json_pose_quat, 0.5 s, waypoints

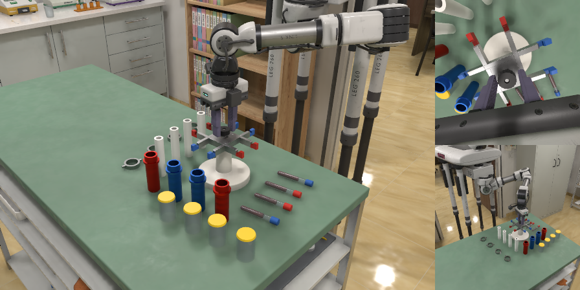R 665 0 143, 0 0 -100, -96 29 0, 37. Base. Camera 1400 506 608, -71 -50 -50, -58 81 0
{"arm": {"position": [0.665, 0.000, 0.143], "rotation": [0.001, 0.598, -0.802, 0.002], "gripper": 0.037}, "base": [0.000, 0.000, 0.000]}

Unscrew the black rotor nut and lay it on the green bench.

{"arm": {"position": [0.665, 0.000, 0.142], "rotation": [0.001, 0.120, -0.993, 0.000]}}
